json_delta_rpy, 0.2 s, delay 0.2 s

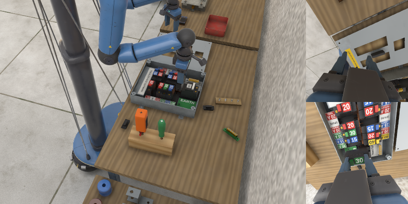R 299 -293 158, 1 0 -100, 67 75 0, 43. L 435 117 123, 0 0 -100, 29 -96 0, 60. Base. Camera -172 -1092 1102, 24 58 -78, 93 -38 0

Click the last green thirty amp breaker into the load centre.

{"right": {"position": {"x": -3.2, "y": 0.7, "z": -2.6}, "grip": 0.35}}
